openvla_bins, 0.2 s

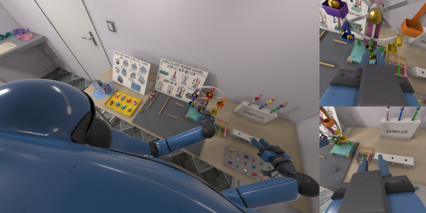R 550 194 596, 10 -41 90, 99 9 -6, 33. L 313 44 747, 30 -36 88, 94 29 -20, 21. Base. Camera 823, 0 -55 -84

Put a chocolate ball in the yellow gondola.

128 128 128 128 128 128 89 162 137 120 132 135 138 38 128 128 128
